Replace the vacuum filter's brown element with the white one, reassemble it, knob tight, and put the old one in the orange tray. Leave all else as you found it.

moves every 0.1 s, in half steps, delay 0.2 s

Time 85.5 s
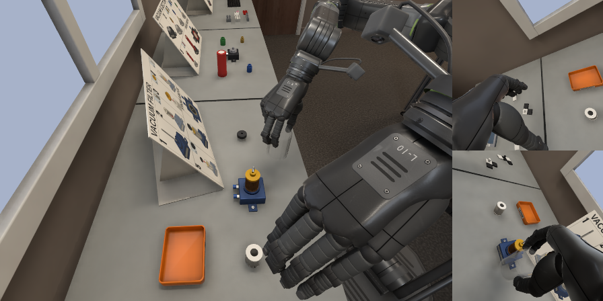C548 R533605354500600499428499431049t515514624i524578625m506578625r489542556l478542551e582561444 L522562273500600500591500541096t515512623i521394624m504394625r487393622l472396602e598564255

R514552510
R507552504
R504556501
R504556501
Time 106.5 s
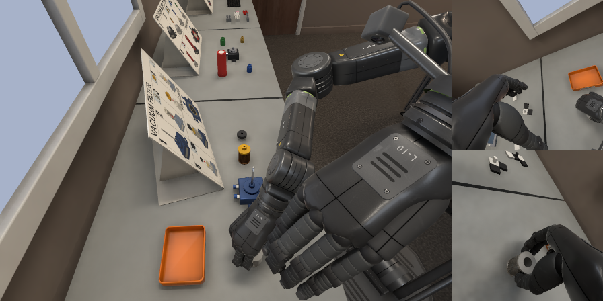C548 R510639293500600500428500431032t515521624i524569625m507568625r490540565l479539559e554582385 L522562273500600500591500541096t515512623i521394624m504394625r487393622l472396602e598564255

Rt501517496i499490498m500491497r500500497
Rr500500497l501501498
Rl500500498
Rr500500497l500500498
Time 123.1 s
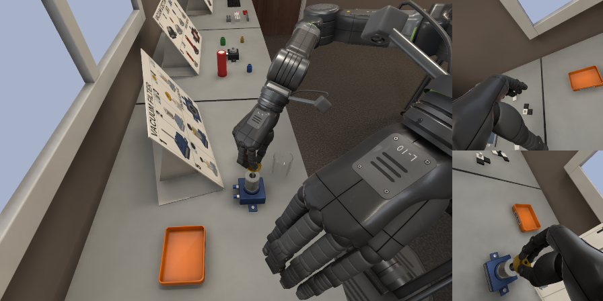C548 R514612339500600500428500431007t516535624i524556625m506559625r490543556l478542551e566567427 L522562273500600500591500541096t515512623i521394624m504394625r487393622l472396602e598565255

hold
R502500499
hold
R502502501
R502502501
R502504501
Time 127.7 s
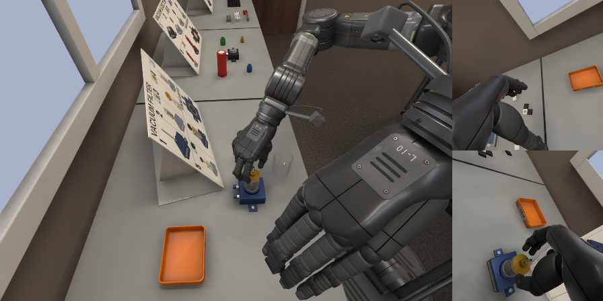C548 R514619339500600499428499431055t515512624i524582625m506582625r490540566l478540558e567570427 L522562273500600500591500541096t515512623i521394624m504394625r487393622l472396602e598565255

R502466499l501499501
R502468499
R502478499
hold
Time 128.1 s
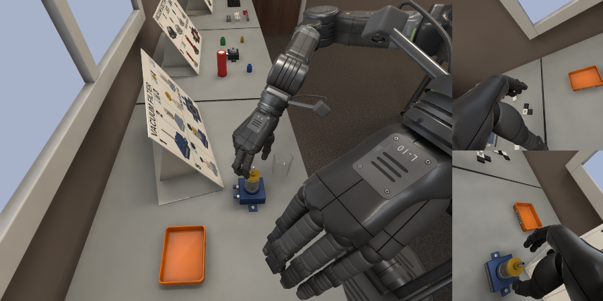C548 R514613339500600499428500431060t515509624i524584625m506584625r490540566l479539559e566568427 L522562273500600500591500541096t515512623i521394624m504394625r487393622l472396602e598565255

hold
hold
R523498515t500495500i500505500m500505500
R546498529
R554498538
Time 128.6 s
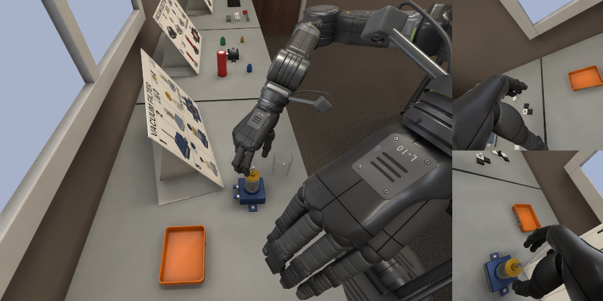C548 R515612340500600500428500431062t515508624i524585625m506585625r490540566l479539559e567567428 L522562273500600500591500541096t515512623i521394624m504394625r487393622l472396602e598565255

R552498537
R545500533
R543502531
R540506528
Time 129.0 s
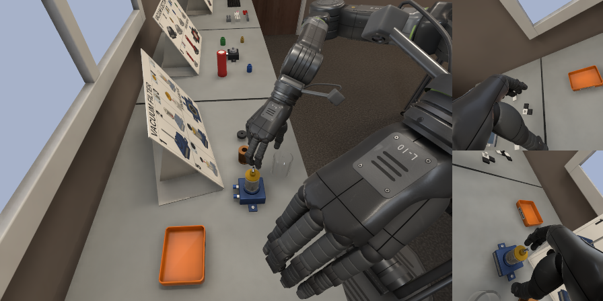C548 R524612347499600499428499431069t515504624i524589625m506589625r490540566l479539559e575565437 L523562273500600500591500541096t515512623i521394624m504394625r487393622l472396602e598565255

R540512528
R540524528
R537532525
R530536519
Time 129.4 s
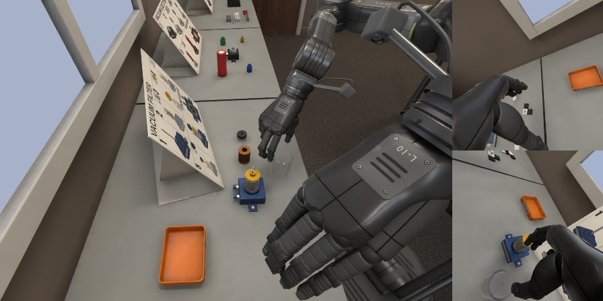C548 R533616354500600500428499431070t515504624i524589625m506589625r490540566l479539559e582563444 L522562273500600500591500541096t515512623i521394624m504394625r487393622l472396602e598565255

R520534512t500501500i500499500m500499500
R511530505
R506528502
R502526499
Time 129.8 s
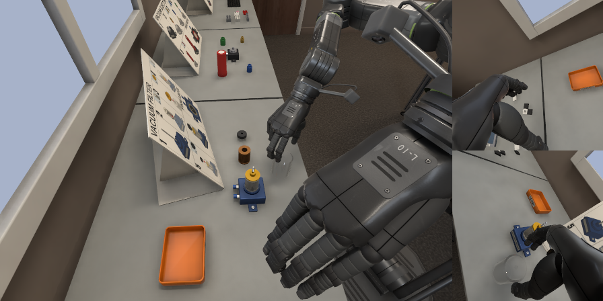C548 R537623357500600500428500431068t515505624i524588625m506588625r490540566l479539559e585563446 L522562273500600500591500541096t515512623i521394624m504394625r487393622l472396602e598565255

R502526499
R502524499
R502524499
R502514499
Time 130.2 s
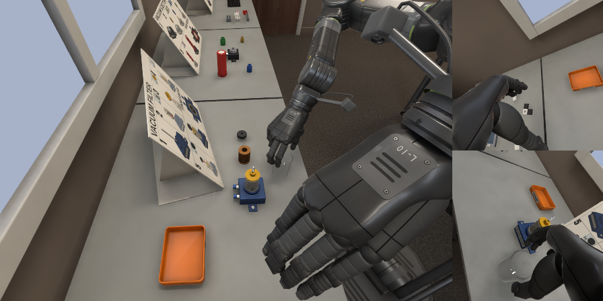C548 R537629357500600500428500431068t515505624i524588625m506588625r490540566l479539559e585564445 L522562273500600500591500541096t515512623i521394624m504394625r487393622l472396602e598565255

hold
hold
R502498499t500504500i500496500m500497500
Rt500505500i500497500m500498500
R500498500t500511500i500494500m500495499r500500498l500500498
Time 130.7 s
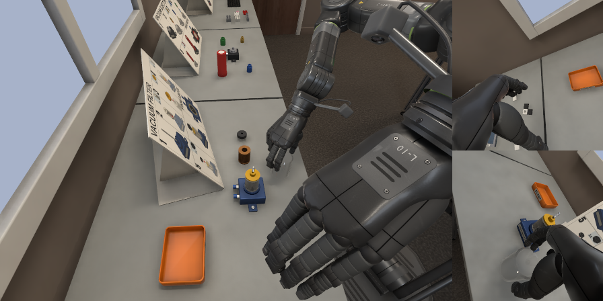C548 R537631357500600500428500431066t515506624i524587625m506588625r490540566l479539559e585565445 L522562273500600500591500541096t515512623i521394624m504394625r487393622l472396602e598565255

Rt500503500i500498500m500499500r500501500l500501500
Rt500498500i500500501m500499500r500500501l500500501
Ri500502500r500500501l500500501
Rt500504500i500495500m500495500
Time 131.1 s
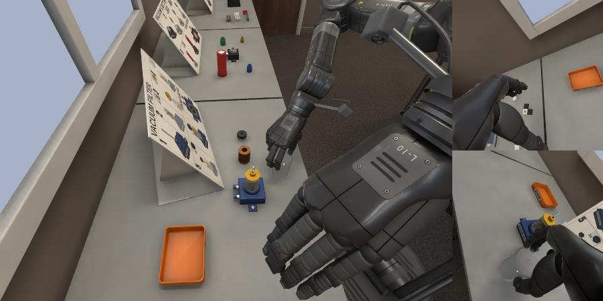C548 R537632357500600500428500431059t515510624i524584626m506585625r490540566l479539560e585565445 L522562273500600500591500541096t515512623i521394624m504394625r487393622l472396602e598565255

Ri500496500
Ri500495500m500495500
Rt500499500i500499500m500495500
Rt500506500i500497500m500497500r500500499
Rt501515498i499494499m500495499r500500497l501500497
Rt501523497i499491499m500493498
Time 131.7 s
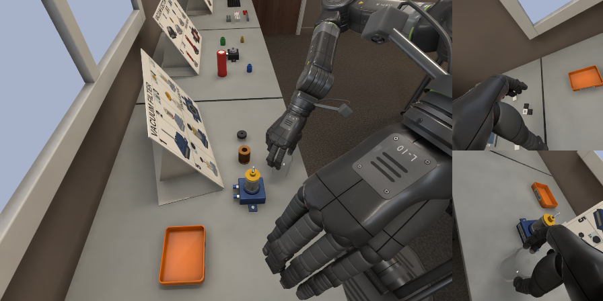C548 R537632357500600500428500431051t515513624i524579625m506579625r490540566l478539559e585565445 L522562273500600500591500541096t515512623i521394624m504394625r487393622l472396602e598565255

Rt501521497i499491499m500492498r500500497
Rt501521497i499488499m500489498r500500497l501500498
Rr500500497l501500498
Rr500500497l500500498
Rt502521496r500500497l500500498
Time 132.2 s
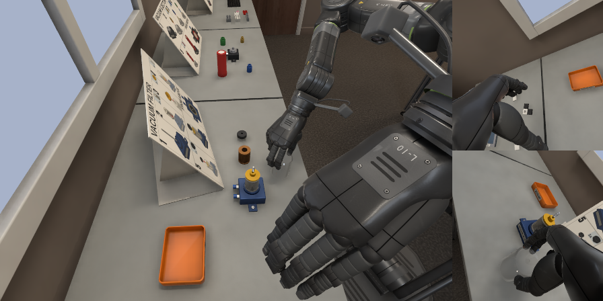C548 R537632357500600500428500431049t515516625i524579626m506579625r490540561l479539555e585565445 L522562273500600500591500541096t515512623i521394624m504394625r487393622l472396602e598565255

hold
R502490499r500501497l500501498
R502476499
R503464497
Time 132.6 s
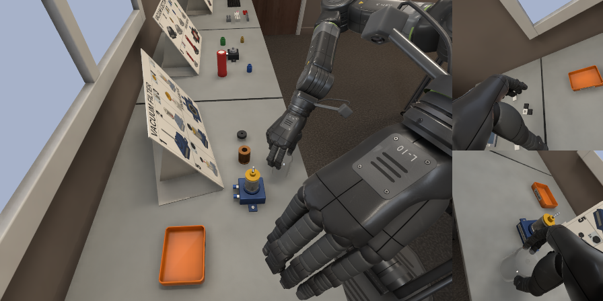C548 R537631357500600500428500431049t515515625i524579626m506579625r490540559l479539553e585565445 L522562273500600500591500541096t515512623i521394624m504394625r487393622l472396602e598565255

R501460496t501521496r500501499l500501499
R499458496
R497454495
R496450493r499501499l500501499
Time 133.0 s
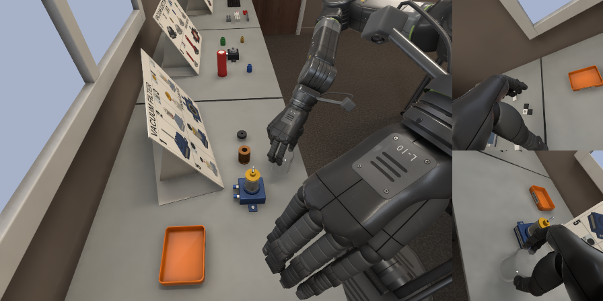C548 R537625357500600500428500431049t515515625i524579626m506579625r490541557l478541552e585563446 L522562273500600500591500541096t515512623i521394624m504394625r487393622l472396602e598565255

R492444492
R489438489e488486492
R481430484
R479428480
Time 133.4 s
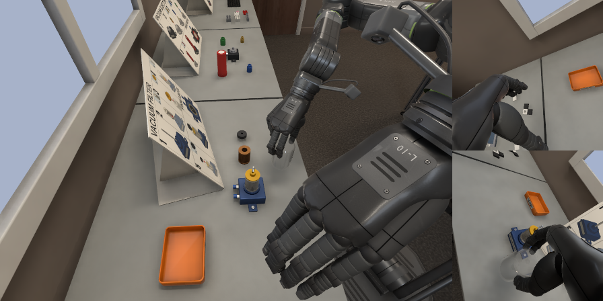C548 R535613355500600499428500431049t515515625i524579626m506579625r490542556l478542551e584561445 L522562273500600500591500541096t515512623i521394624m504394625r487393622l472396602e598564255

R476432475
R474442472
R472458474
R470474475
